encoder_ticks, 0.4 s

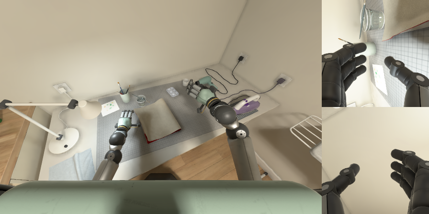R joints -5 19 1 134 -22 -42 -43, 587 -196 1091, 95 25 -17, -20 95 25, 55, tips 0 -38 145, 23 35 147, 0 35 147, -23 35 147. L joints -21 10 -12 120 14 -33 3, 538 216 864, 90 0 -43, -43 1 -90, 31, tips 0 25 145, 23 -24 146, 0 -24 146, -23 -23 146. Torso joints 767. Base. Head 0 52. Camera 127 0 1487, 61 0 -79, 0 -100 0
1988,2265,2061,3578,1795,1570,1563,55,0,-38,145,23,35,147,0,35,147,-23,35,147,1808,2167,1911,3409,2202,1672,2086,31,0,25,145,23,-24,146,0,-24,146,-23,-23,146,767,0,0,2048,2048,2639

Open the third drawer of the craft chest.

1979,2266,2065,3590,1796,1570,1564,56,0,-37,145,23,35,147,0,36,146,-23,36,146,1799,2167,1910,3418,2205,1676,2083,32,0,25,144,23,-23,147,0,-23,146,-23,-24,146,767,-37,-4,2089,2046,2639
